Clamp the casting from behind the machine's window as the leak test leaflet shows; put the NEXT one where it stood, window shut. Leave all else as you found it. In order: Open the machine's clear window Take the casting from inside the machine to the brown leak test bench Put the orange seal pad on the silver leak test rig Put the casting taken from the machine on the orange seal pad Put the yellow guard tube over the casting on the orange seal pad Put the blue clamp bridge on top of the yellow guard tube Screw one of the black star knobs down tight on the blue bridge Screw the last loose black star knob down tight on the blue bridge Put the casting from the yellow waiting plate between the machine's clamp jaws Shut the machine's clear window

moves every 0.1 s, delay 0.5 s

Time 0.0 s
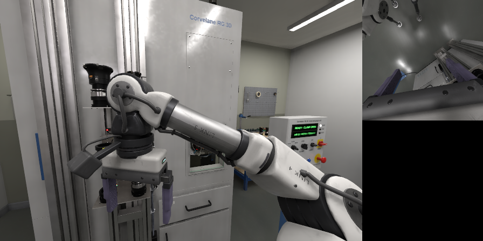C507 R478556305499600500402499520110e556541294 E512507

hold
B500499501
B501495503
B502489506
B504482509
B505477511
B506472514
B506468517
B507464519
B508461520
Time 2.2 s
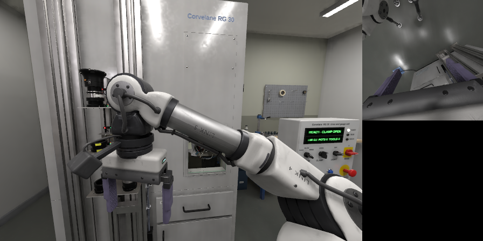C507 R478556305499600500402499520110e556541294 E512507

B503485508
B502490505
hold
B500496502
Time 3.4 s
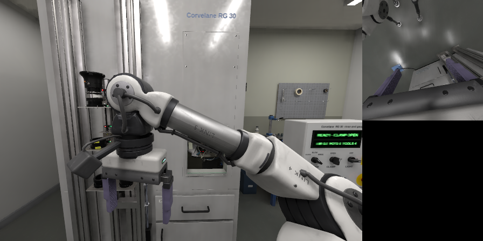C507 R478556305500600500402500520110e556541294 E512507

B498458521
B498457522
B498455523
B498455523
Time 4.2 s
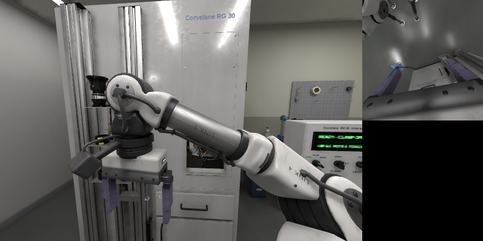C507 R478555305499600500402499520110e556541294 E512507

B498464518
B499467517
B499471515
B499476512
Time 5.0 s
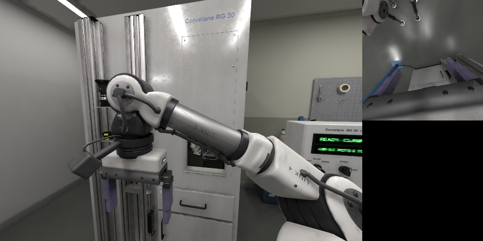C507 R478555305499600500402499520110e556541294 E512507

hold
hold
E498506
E489527
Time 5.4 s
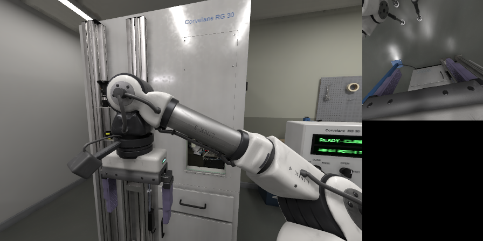C507 R478555305499600500402499520110e556541294 E512507

E475558
E463586
E458597
E463586
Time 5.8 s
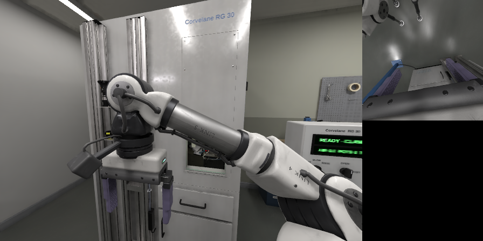C507 R478556305499600500402499520110e556541294 E512507

E476557
hold
hold
hold
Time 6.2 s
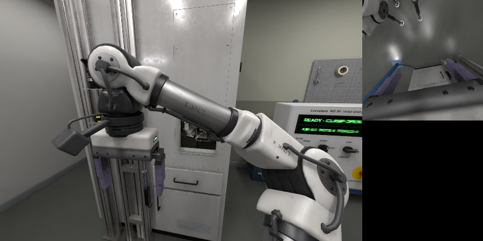C517 R472551303499600500401499512110e551537297 E507517

hold
hold
hold
R500499500
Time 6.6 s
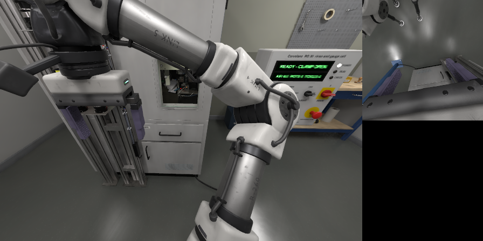C534 R463544299499600500400499500110e542530304 E500534

R500495500e500496500
R500489500e500489500
R500481500e500481500
R500475500e499477500
R500473500e499476499
R500476500e499477499
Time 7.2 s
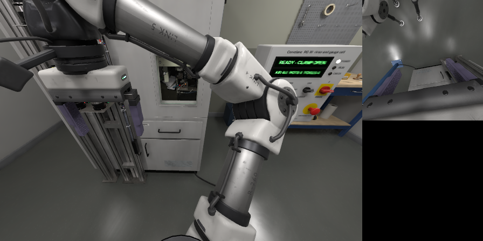C535 R462544299499600500400499499110e541529304 E500534

R500479500e500478500
R500479500e500478500
R500479500e500479500
R500479500e500479500
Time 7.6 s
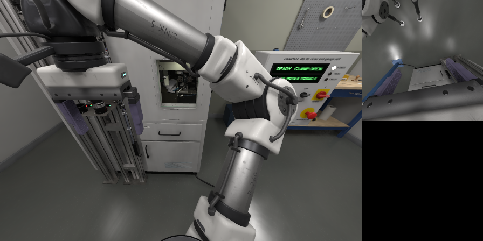C535 R462543299499600500400499499110e541530304 E500534

R500478500e500478500
R500479500e500478500
R500481500e501480501
R500487500e502483501
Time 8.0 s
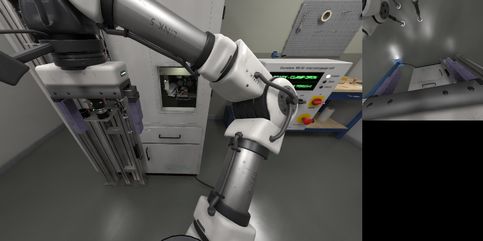C535 R462542299499600500400499499110e541530304 E500534

hold
hold
hold
hold
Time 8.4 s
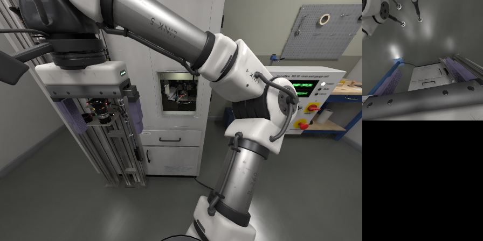C535 R462542299499600500400499499110e541530304 E500534

hold
hold
R499500500
R497502501499501502500
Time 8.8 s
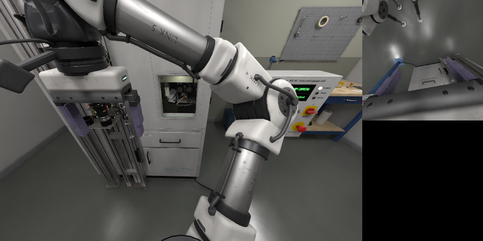C535 R462544299499600500400499499110e541530304 E500534

R493504502497501503500
R490507503496502505500e503503501
R486509503495503507500e504503500
R483511504494504509500e506506501
R480512506493504510500e505508503
R477513508492505512500e506509503
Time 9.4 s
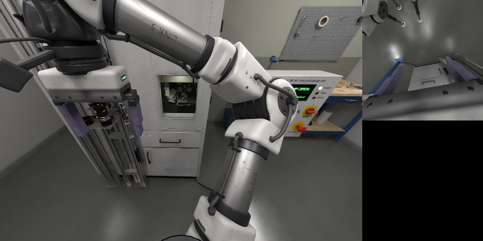C535 R462544299499600499400499500110e541530304 E500534

R474513509491507514500e507510503
R471513511490508515500e508512504
R469513513489509516500e508513504
R468513516488511518500e510515504
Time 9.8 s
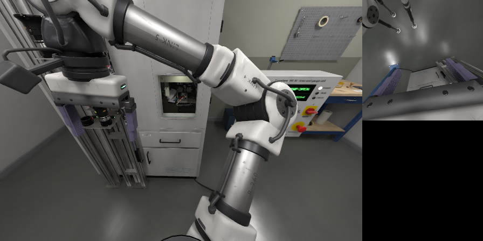C535 R456548301489599493401490504110e543532305 E500534

R468512520488512520500e511517503
R468511524487514521500e511518503
R468510529487516521500e511518503
R470509534487517521500e512519503
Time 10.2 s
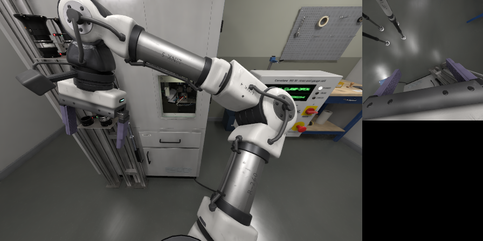C535 R446553304471594482405473515110e545536307 E500534

R473509538487519522500e512520502
R477509544487521522500e513522501
R483510549487523522500e514523500
R489512554487524522500e513523500
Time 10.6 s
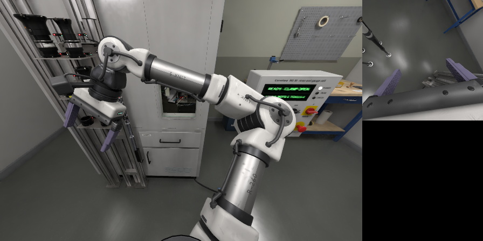C535 R433558312444579474419454536110e549542308 E500534

R496516558488526521500e513523499
R503519561488528520500e513524498
R511523562488529519500e513524497
R519527562489529518500e513523496
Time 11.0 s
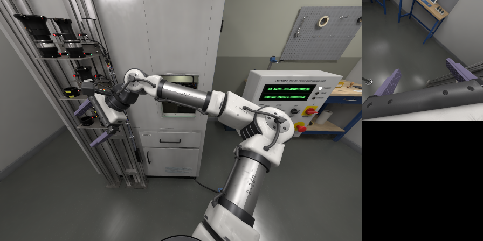C535 R422562327418554480447444564110e553550309 E500534

R527532560490530517500
R534536556490531515500
R539539551491531514500
R543539544493530512500
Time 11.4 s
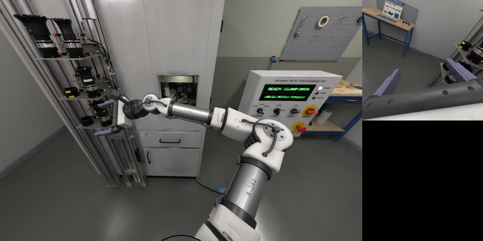C535 R419569350404526505491447585110e558559310 E500534

R544539535494529511500
R545536528495528509500e506518496
R544533520496526508500e504515497
R543529514498524508500e502514498
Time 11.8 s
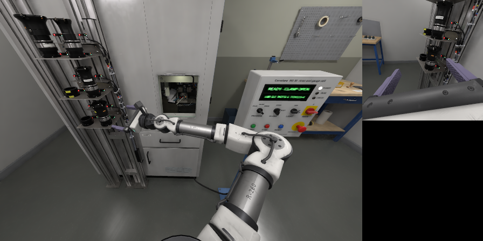C535 R429581374410506542537464585110e562569308 E500534

R540525508499523507500e502514499
R538522503499521506500e500513499
R536518499500520506500e502513498
R533516495501518505500e500513499
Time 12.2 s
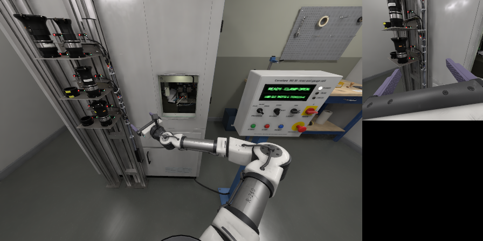C535 R447597389433499574573480565110e566578306 E500534

R530514493501517505500e501512499
R527512492501515504500e499510500
R525510492501513504500e500508499
R522508492501512503500e501507499
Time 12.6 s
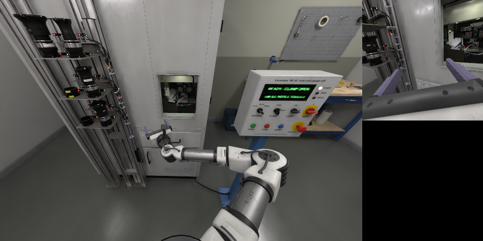C535 R464607393460495592591489539110e567584305 E500534

R518508492501510502500e500506500
R514506493501508502500e498506501
R511504494501506502500e500503500
R508503495500505501500e501505499
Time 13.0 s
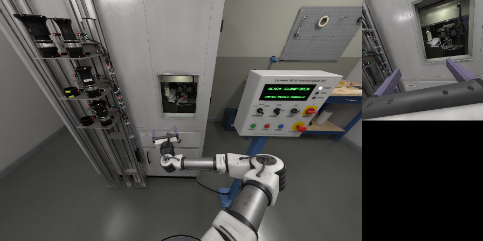C535 R476613390483492598599495516110e567589305 E500534

R505502497e499503500
hold
hold
hold
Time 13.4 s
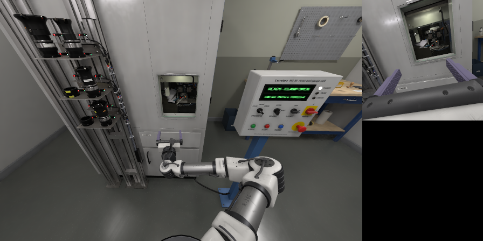C535 R484616387498490599600499502110e567591304 E500534

R503507519500500500460
R507514537500500500460
R509517546500500500460
R507518546500500501500
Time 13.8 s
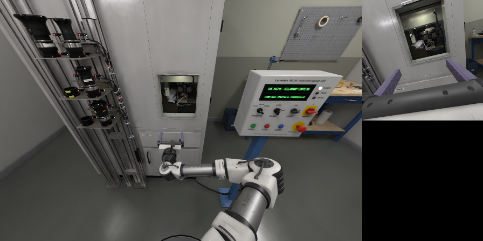C535 R487617386502490600600500498110e567592304 E500534

R507518546
R507518546500500500460e484506514
R508518545499500500460
R508518545499500500460
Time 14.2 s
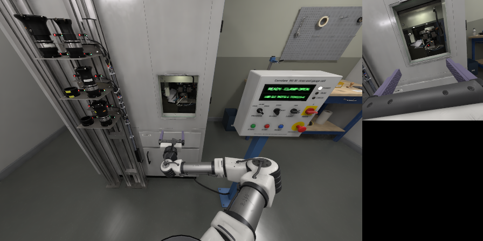C535 R488620393502490599600500498110e566593306 E500534

R508518545499500500460
R508519546500500500460
R508518546500500500472
R507517543e472508517
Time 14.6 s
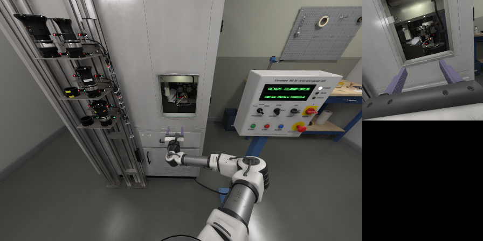C535 R491627412503489599600500497072e560597310 E500534

R504510527e481504511
R501505510
hold
R500500500
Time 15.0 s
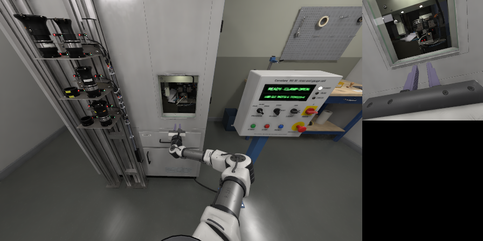C535 R494634430503490599600500497014e552601316 E500534

R500500502
R499500510
R499501519
R499502524
